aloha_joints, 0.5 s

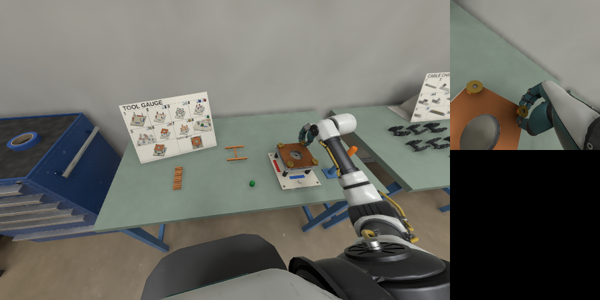R joints 17 47 91 40 -70 11, 505 -516 964, 0 0 -100, 98 -18 0, 19, tips 14 28 124, 24 62 126, 5 62 125, -10 40 59, -21 40 53. Torso joints 402. Base. Head -12 48. Camera 73 -23 1502, 65 -14 -75, -21 -98 0
[0.290, 0.828, 1.582, 0.704, -1.220, 0.196, 0.20, 0.014, 0.028, 0.124, 0.024, 0.062, 0.126, 0.005, 0.062, 0.125, -0.010, 0.040, 0.059, -0.021, 0.040, 0.053, 0.402, 0.000, 0.000, 0.000, -0.210, 0.838]

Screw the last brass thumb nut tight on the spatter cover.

[0.522, 0.457, 1.389, -0.183, -1.635, 1.075, 0.05, 0.019, 0.045, 0.119, 0.022, 0.053, 0.123, 0.006, 0.053, 0.121, -0.010, 0.041, 0.056, -0.021, 0.041, 0.052, 0.402, 0.000, 0.000, 0.000, -0.210, 0.838]
